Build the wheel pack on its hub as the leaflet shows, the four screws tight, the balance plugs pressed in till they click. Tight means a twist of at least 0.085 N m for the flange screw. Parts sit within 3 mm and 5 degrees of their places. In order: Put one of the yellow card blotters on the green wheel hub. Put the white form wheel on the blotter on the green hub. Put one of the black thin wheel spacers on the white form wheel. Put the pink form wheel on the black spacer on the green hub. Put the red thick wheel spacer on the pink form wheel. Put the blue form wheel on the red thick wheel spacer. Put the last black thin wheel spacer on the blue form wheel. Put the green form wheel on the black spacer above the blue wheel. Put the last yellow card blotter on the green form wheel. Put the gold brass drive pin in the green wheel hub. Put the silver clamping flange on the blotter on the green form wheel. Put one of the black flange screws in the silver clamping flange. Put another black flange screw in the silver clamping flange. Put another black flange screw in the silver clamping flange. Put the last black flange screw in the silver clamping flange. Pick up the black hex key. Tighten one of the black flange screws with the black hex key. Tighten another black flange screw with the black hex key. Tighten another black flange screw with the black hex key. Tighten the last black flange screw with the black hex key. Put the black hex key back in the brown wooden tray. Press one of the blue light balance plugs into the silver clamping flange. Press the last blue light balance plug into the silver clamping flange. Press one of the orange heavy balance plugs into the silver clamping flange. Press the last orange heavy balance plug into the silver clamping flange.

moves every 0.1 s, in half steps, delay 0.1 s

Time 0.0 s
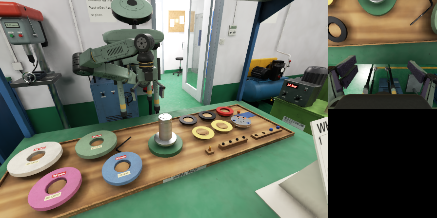C527 R478569413500600500405500469120e395534440

hold
R500494500
R500480500e500482500
R500464500e500464500
R500458500e500456500
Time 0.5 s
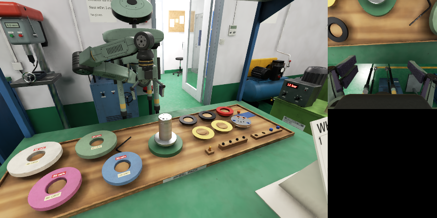C527 R478566413500600500405500469120e396532440

R500464500e500460500
R500478500e500474500
hold
hold
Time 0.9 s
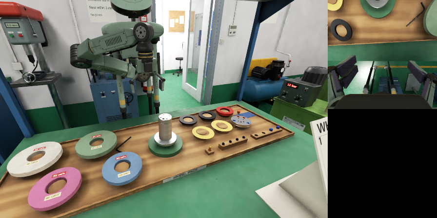C527 R478560413500600500405500469120e396524440

hold
R500498500
hold
B502502500
B510507500
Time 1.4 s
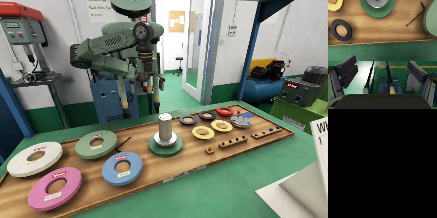C527 R478560413500600500405500469120e395524440

B521516500
B532525501
B541532501
B545535501
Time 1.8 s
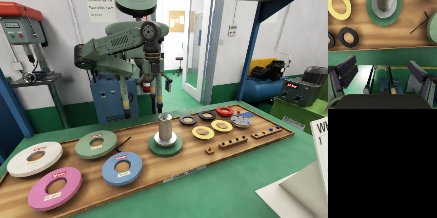C527 R488560406500600500405500469120e404524435

B548537501
B545535501
B541532501
B533526501
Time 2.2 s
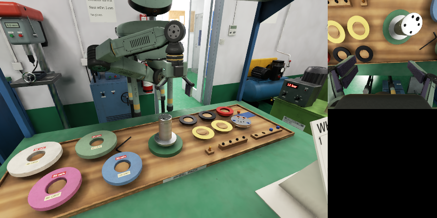C527 R510560392500600500405500468120e425524421

B523518501
B511508500
hold
hold
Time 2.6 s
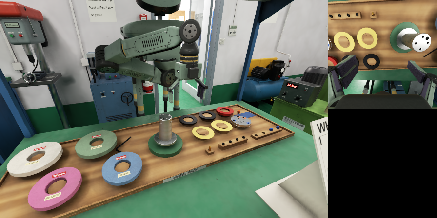C527 R519560386500600500405500468120e436524413

hold
hold
hold
hold
R509494489503510500500
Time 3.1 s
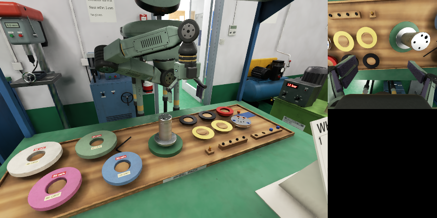C527 R518560386500600500405500468120e436524413

R522488473507522499500
R540478455513538500500
R556466436517554498500
R567458421521566497500
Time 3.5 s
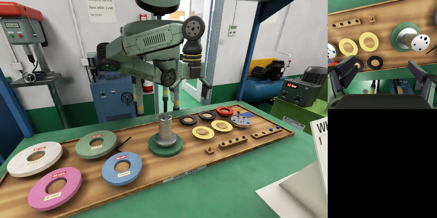C527 R523557381501600505401502484120e442521410

R572454415522572495500
R576452408521576490500e586494452
R576452405518576487500e583508455
R578454401518578484500e582504463
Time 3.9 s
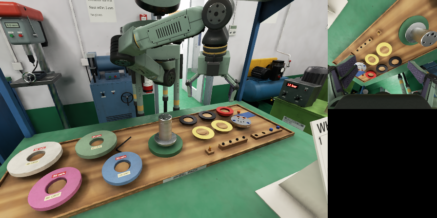C527 R538547363511598519406504535120e460516400

R578454401516578481500
R578456401511578480500
R574460402509576477500
R571468402505576475500e547514481
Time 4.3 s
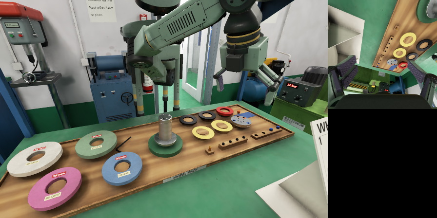C527 R554538342534592519440506580120e478516393

R571476402502576475500e537524481
R574484402499576474500e529522485
R578486401496578474500
R575488401491578474500
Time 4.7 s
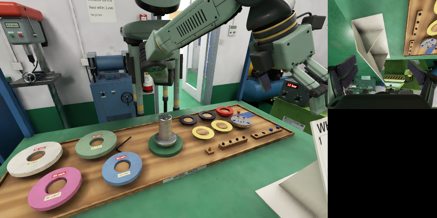C527 R569532321554584497493508599120e488519389

R576492398486582475500e526510493
R571496402483578477500e540506494
R571502402483574480500
R565508410481570482500
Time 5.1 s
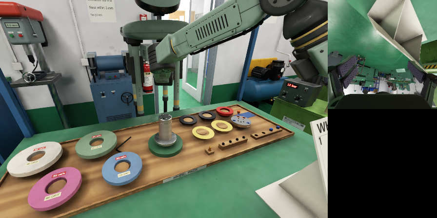C527 R585531300554574460549511586120e497520388

R558514421481562484500
R543516442484546490500
R531514463488530495500
R513506481493516498500
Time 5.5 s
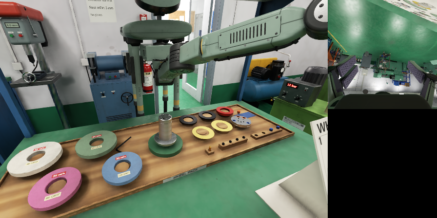C527 R597533284538563432582512556120e516522390

hold
hold
hold
R493498514501504502484
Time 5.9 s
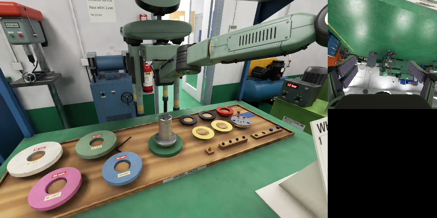C527 R598534282533561428586512550120e520523391

R482494528505508503500
R464486553514516507500e464472504
R451482574521524509500e460476503
R447482591525528508500e459482501
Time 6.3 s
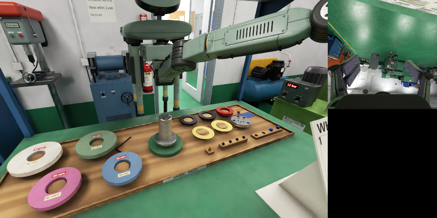C527 R594533287527565429588512545108e515519391

R445488598526530509500e467492499
R443498602528530508500e471504494
R441508603529530506500e471514491
R439522600529530506500e468514491
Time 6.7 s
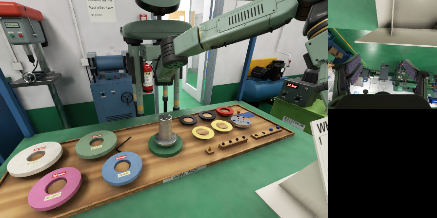C527 R583530308510577437596511527104e505516391

R442536592528530505500
R447554585528528502500
R448572584528528502500e451512495
R451580582527526501500
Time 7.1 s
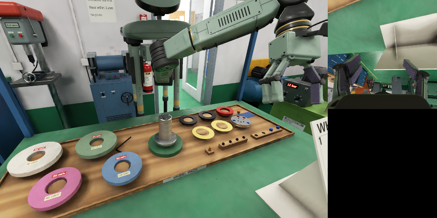C527 R571537328496587452599509508104e496519389

R451584584526526499500
R451586584526526496500
R451584584526526496500e440520501
R450584586527526495500e434516507
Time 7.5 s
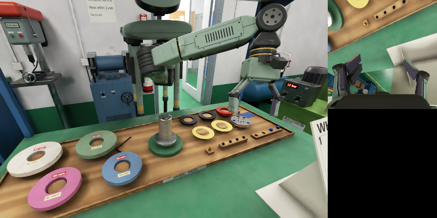C527 R560554345490594468599507491104e484524388

R451580584526524493500
R453582583526524493500e435522511
R454584585525524492500e433516518
R456578583522524492500
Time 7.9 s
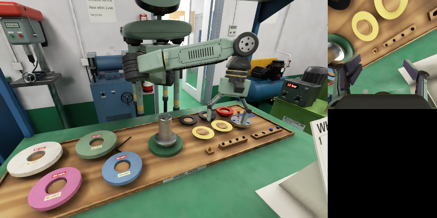C527 R550572363490598486596506474104e469528390

R462566572520522493500
R473550552516516494500
R483534533512510495500
R495516515
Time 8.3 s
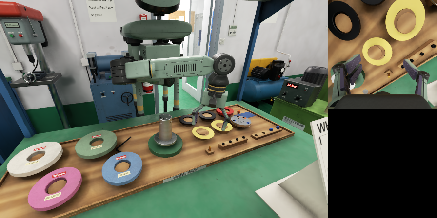C527 R542586378494600499592505460104e457534393

hold
hold
R500500500
hold
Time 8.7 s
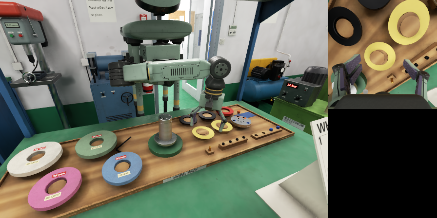C527 R541588380495600502591505459104e455536393

hold
R497508500500500500482
R496516501
R497524500
R500526500502500499500
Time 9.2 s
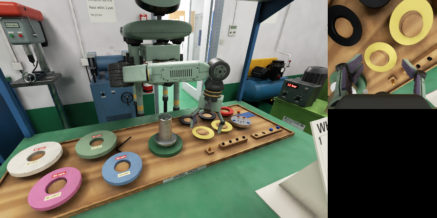C527 R541590380495600502591505459094e455536394

R500520500
R498512501
hold
R500500500500500500481
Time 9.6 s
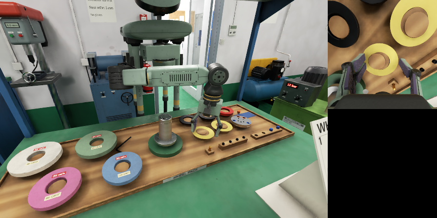C527 R540594380496600503591505459086e454539393

hold
hold
hold
hold
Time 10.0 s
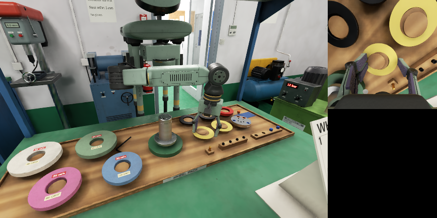C527 R541594380496600503591505459077e454539393

hold
hold
hold
R490502504
R484502506
